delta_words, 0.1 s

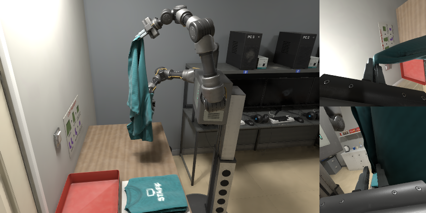R -48 608 1375, 33 10 -94, -94 0 -33, 19. L -128 116 1332, -80 57 17, 51 81 -29, 3. Base. Camera 1025, 1 39 92, 100 -2 0

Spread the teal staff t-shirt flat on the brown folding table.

R right 0 L right 0 tipaway 0 close 3
